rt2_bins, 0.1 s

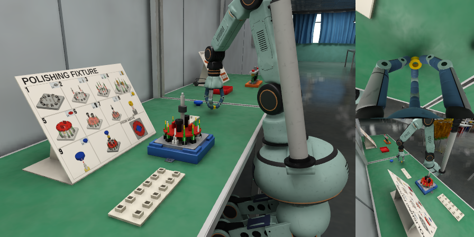R 278 -199 37, 0 0 -100, 2 -100 0, 23, tips 0 -18 147, 17 10 147, -17 10 147. Base. Camera -66 1028 347, 38 -88 -29, -92 -40 0

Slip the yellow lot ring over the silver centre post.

0 126 143 136 128 128 127 241 128 128 128 128 128 128 128 128 128 128 128 128
